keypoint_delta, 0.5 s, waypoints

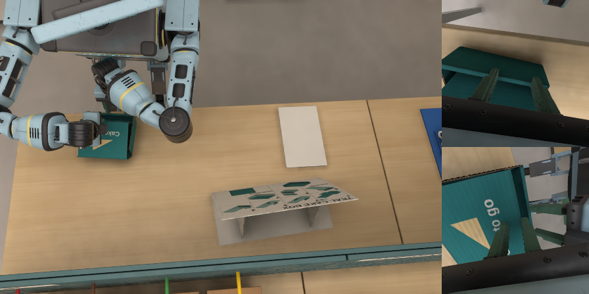R -368 1228 571, 2 84 54, 3 -54 84, 22. L -328 1269 650, -1 98 -22, 100 0 -4, 56. Base. Camera 2090, 5 93 37, 100 -5 0

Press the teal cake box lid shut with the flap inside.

R500504504501500500501499500 L500506498500500503500500503 B500500500
